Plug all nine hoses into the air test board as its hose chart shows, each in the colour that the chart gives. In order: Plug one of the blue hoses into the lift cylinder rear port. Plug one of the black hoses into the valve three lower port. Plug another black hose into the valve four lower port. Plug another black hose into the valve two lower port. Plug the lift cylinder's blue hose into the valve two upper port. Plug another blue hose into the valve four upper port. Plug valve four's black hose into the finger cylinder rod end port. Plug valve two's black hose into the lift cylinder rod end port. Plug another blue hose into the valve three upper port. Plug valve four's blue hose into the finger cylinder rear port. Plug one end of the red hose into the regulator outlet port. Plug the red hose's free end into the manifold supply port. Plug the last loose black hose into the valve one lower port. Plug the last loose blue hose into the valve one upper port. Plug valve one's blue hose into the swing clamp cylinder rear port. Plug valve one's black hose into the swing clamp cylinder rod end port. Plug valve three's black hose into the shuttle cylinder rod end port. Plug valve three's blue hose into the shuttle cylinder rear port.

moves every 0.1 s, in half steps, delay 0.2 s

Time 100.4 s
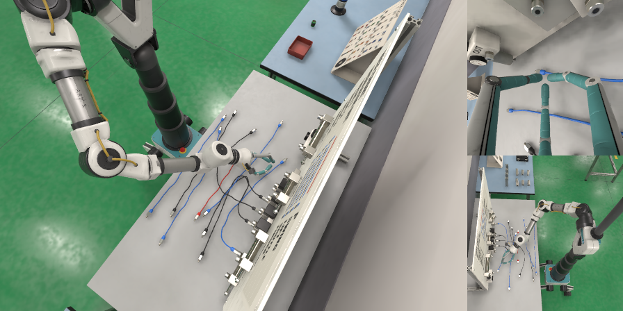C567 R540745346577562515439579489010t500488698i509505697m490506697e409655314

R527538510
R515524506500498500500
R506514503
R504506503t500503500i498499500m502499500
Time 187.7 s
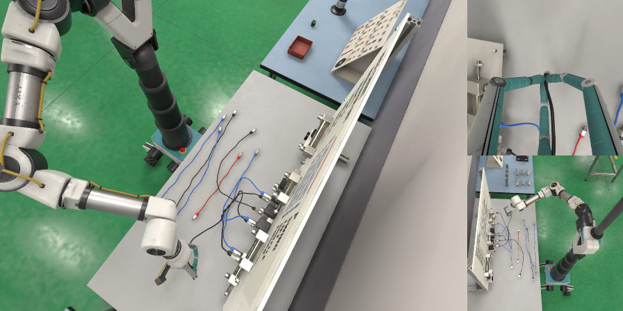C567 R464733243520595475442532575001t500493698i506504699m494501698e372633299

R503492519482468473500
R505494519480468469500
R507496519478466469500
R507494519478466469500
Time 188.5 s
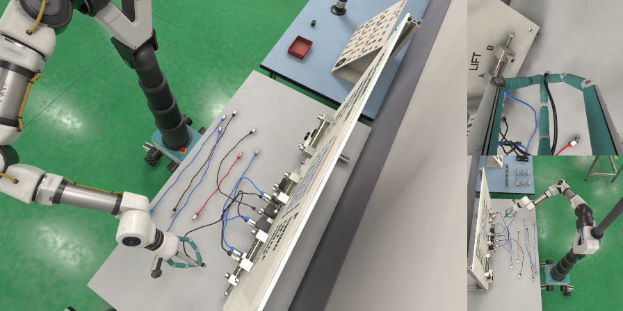C567 R469730247555578471433562541001t500493698i506504699m494501698e355630302

R530500502487480476500
R531500496491486480500
R527500498494490487500
R516498498
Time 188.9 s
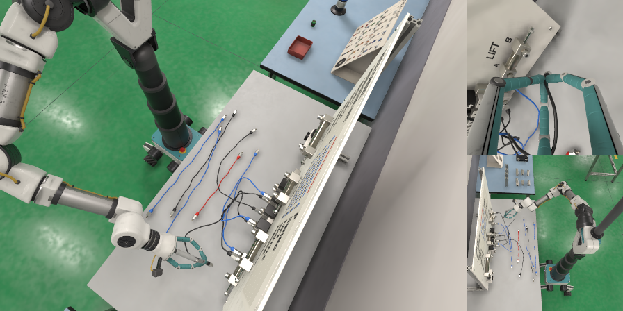C567 R474730248570567473438574526001t500493698i506504699m494501698e353635305

hold
R504498503498500498500
hold
R499496504
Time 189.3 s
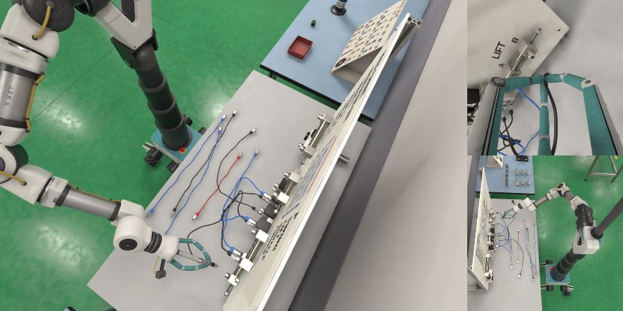C567 R477730247573563474441577522001t500493698i506504699m494501698e354638306

hold
hold
hold
hold
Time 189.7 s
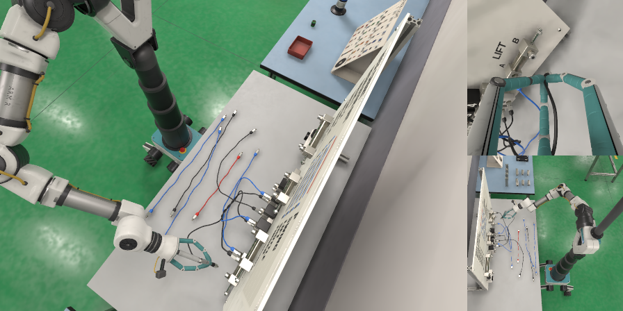C567 R477730247573563474441578522001t500493698i506504699m494501698e354639306

R497504506500506500500
R491512507500516500500
R480524509500528502500
R473532508500538502500
R465538503500546502500
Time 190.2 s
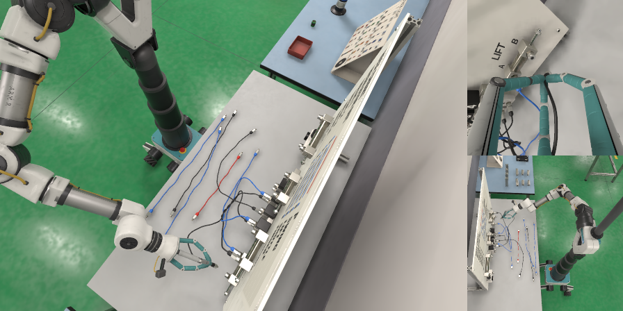C567 R477731247573563472442578524001t500493698i506504699m494501698e353641307

R463540503500548502500
R464540501500550502500
R465540503498548502500
R469540504498542502500
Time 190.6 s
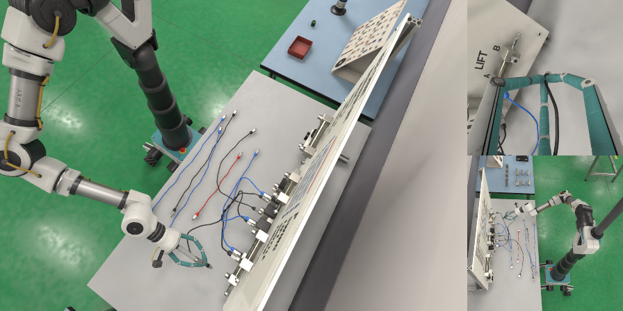C567 R472737247564564457447577537001t500493698i506504699m494501698e351656318

R475540506498532502500e519566563
R480538509
R484536512
R486530516
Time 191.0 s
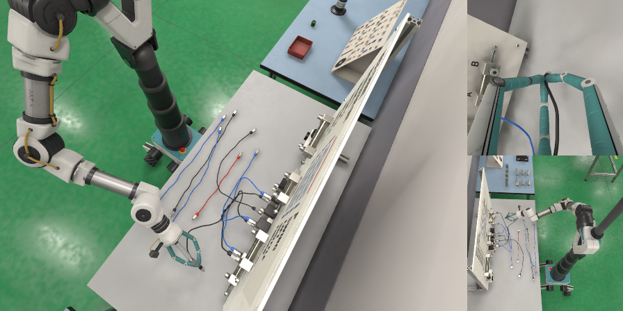C567 R465744246551565443457576548001t500493698i506504699m494501698e353669329

R486528516
R488528516
R490528515
R492524513
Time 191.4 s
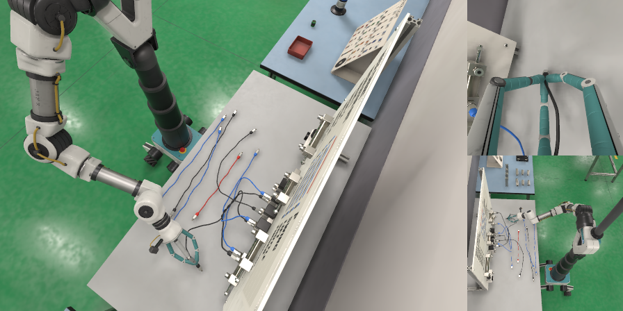C567 R463750248549565441458576550001t500493698i506504699m494501698e354673334

R494518511
hold
hold
R500500502
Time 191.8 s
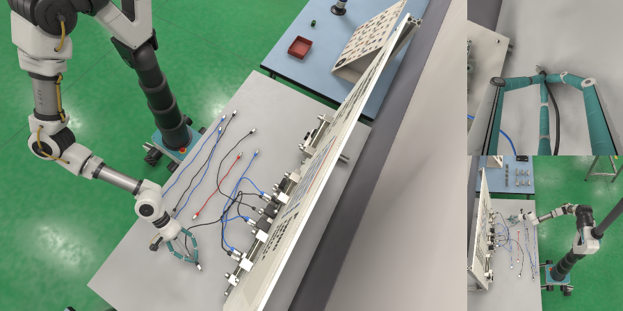C567 R461754249549565441458576549001t500493698i506504699m494501698e354675337

hold
R500498502
hold
Rt500515494i479488490m519491491
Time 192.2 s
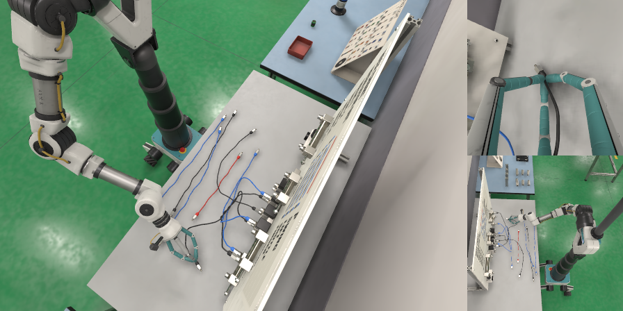C567 R461755250549564441459576549001t500493698i506504699m494501698e354676337

R497500504500500498500t500507497i489494495m509496496
R497502504t500498500i501500499m498503500
R497504504t500494501i505503501m494505502
R497502504t500494501i505503501m493505502
Rt500494501i505503501m494504502
Rt500499501i505504502m495504502
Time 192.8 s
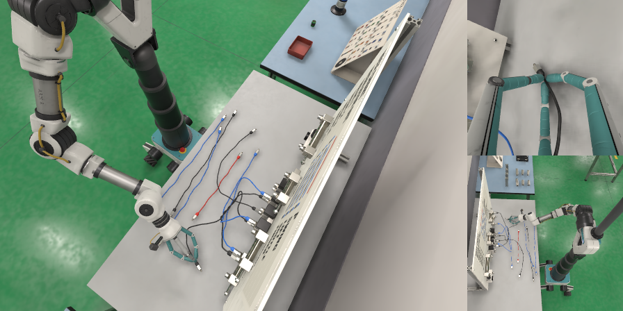C567 R461756250549564441459577550007t500489699i508504698m491504698e354676338

R499502504t500501500
Ri504504502m496505502
Ri504505502
Ri504505502m496506502
R495502507
R492502513i505506502m496507502
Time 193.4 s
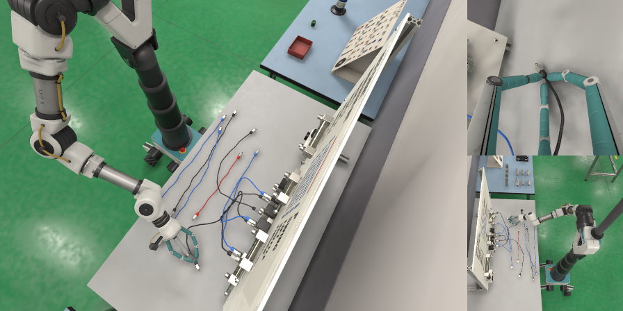C567 R461756250549564441459577549011t500487699i511505699m489505699e354676338

R492504513m496507502
hold
R495506507i503506501
Ri502507501m497507501
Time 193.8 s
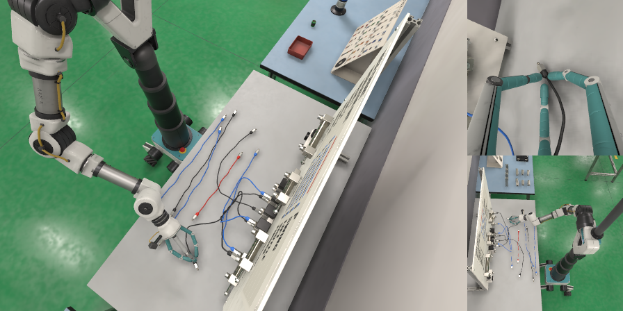C567 R460755251549564441460577549014t500487699i513505699m488505699e353676339

hold
Rm497508502
Ri501507502m498508502
hold
R497504506502502502500t500499500i502508502m497509502
R497500506502504502500
R497500508502512502500i502508501
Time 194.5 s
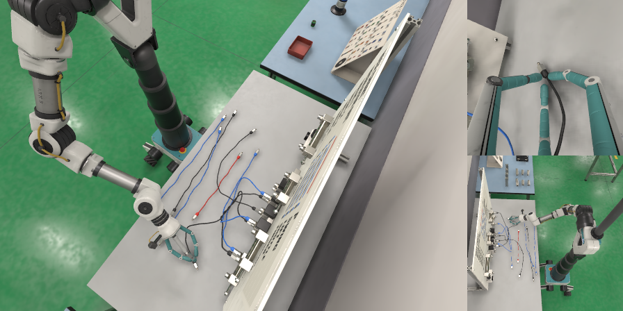C567 R460755251549564441460577549014t500487699i513506700m487506699e353677339

R497500510502522502500i502508501
R498502514504532503500i502507501m499508501
R498504514503538505500e547538541
R500504514503540505500m499507501
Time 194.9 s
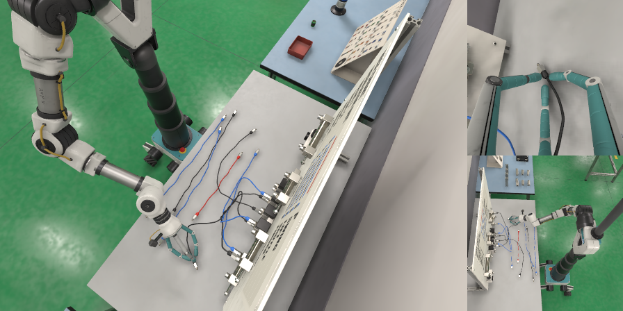C567 R460755251544564438463577553017t500486699i513508700m486508700e354678340

R498506512503542505500i501505501m499506501
R498508512503538505500
R499510510504532503500m500506501
R497510508504522503500i501505501
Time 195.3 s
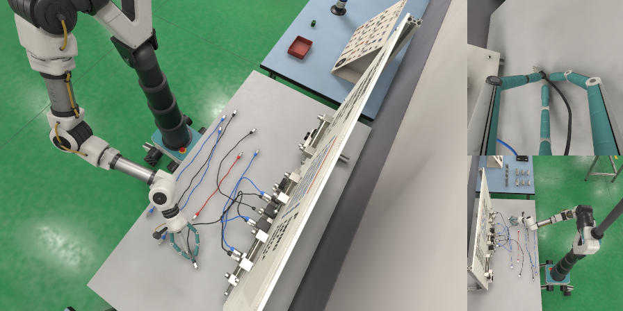C567 R459755252529566431474575561017t500486699i512508700m486508700e362684347

hold
Rm501507501
hold
Rm502507501
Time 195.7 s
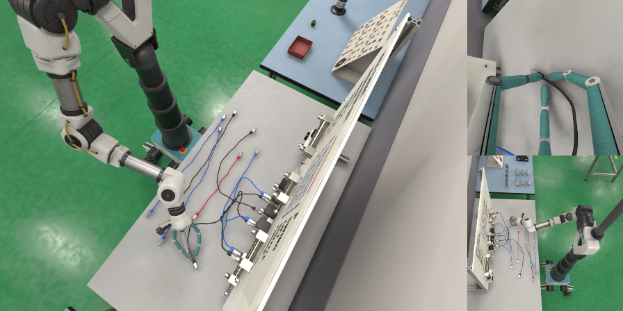C567 R459755252520567429481574564016t500486699i512507699m486507700e368686350

hold
Rt500502500i499502501m504503500
R495510503t500505500i497499501m505499500
R496512501t500505499i495497499m507498498
R498512502500500500500t500511496i486493495m514493495
Rt500517493i478490490m522490490
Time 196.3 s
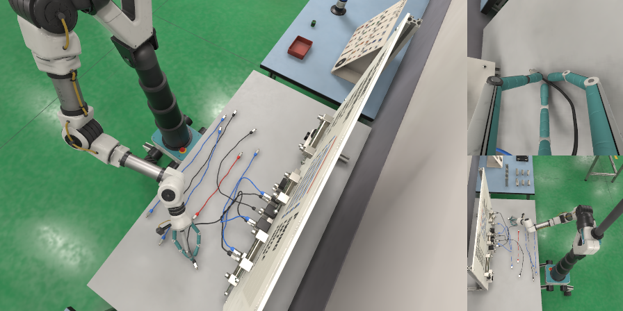C567 R458755253520567429481574565010t500488699i510505699m489505699e369687350

Rt500514495i483493493m518493493
Ri484493493
Rt500513495
Rt500516493i481491491m520491491
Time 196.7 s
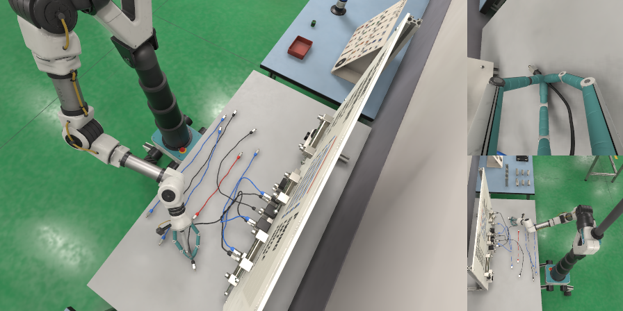C567 R458757252520567429482574565000t500492698i505501697m493501697e369687350

Rt500517493i480491491m521491491
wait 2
R498498502
R498492502500498500500
R500478502500492500500
R502464500498482500500
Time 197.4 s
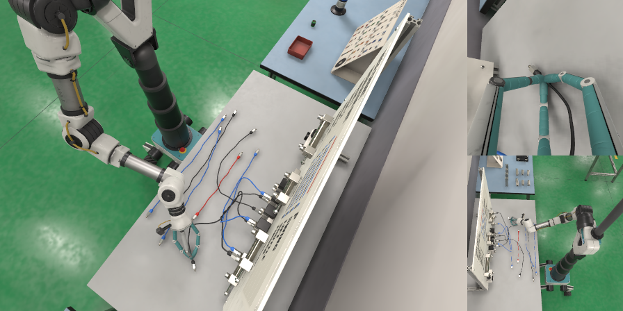C567 R458757252520567429482574565000t500493698i505501697m494501697e369687350

R504450499498472500500m521490490
R505444495498462498500
R511440495498456498500
R513442496498454498500
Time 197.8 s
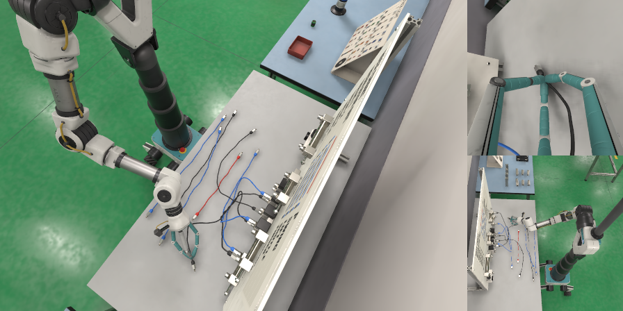C567 R459752252525567430476574563000t500495697i505502698m494502698e364684347

R519442495496454497500
R521446495498454498500e451432434
R523448495499452496500i480489490e457426431
R525450494499452496500
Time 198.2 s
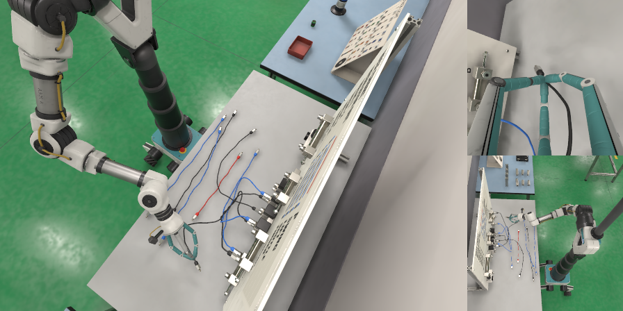C567 R462743251543566438463575554000t500495697i505502698m494502698e353675337

R527454492498458498500
R532460488498464498500
R537472485498472498500
R540482486498480498500
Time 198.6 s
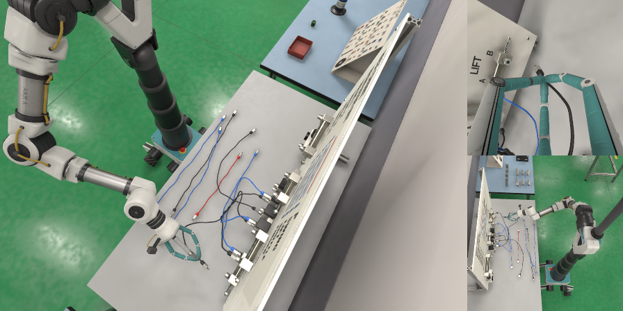C567 R467736251558564450451577542000t500495697i505502698m494502698e347663327

R536490489
R527492492500494500500
hold
hold
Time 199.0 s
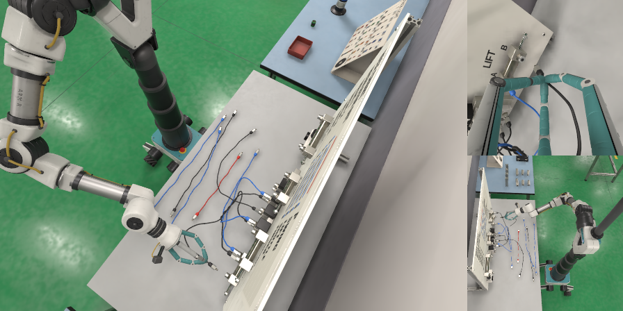C567 R474732248565563458447578534000t500495697i505502698m494502698e350657319

R502498502
hold
hold
hold
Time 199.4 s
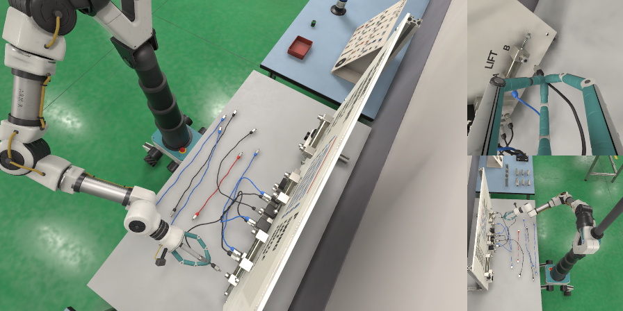C567 R476732248565563459447577534000t500495697i505502698m494502698e352656318

R504492503
R508486499
R512480498
R515476496
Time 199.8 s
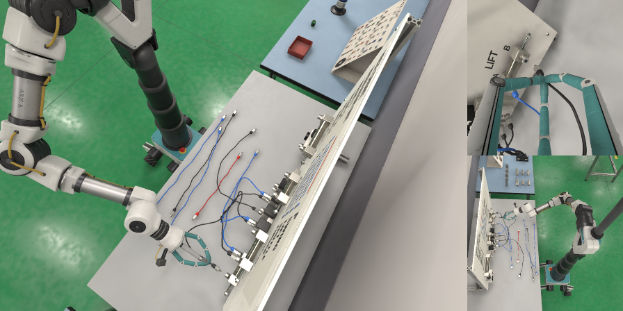C567 R476732248565563459447577534000t500495697i505502698m494502698e352656318

R517480496
R517484494
R515490494498498498500
R511498494495498493500
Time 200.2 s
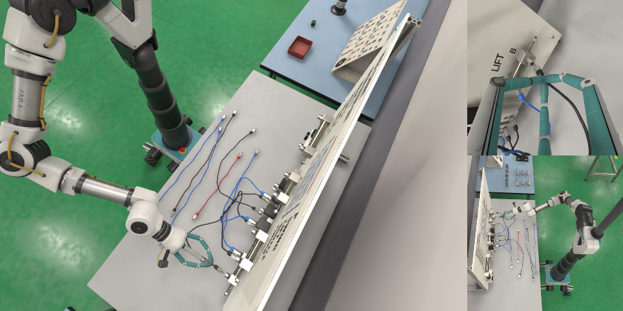C567 R479729246566563459447577534000t500495697i505502698m494502698e353655316

R507506497492496487500
R504510499487494480500
R503512496485494478500
R500514498487494478500
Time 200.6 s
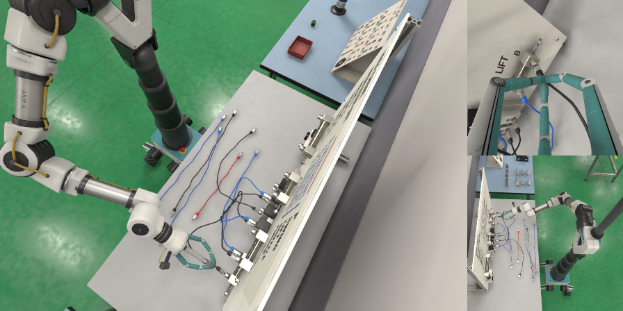C567 R481729245569559458450581531000t500495697i505502698m494502697e355657317

hold
hold
R502500500497500495500
R504498501
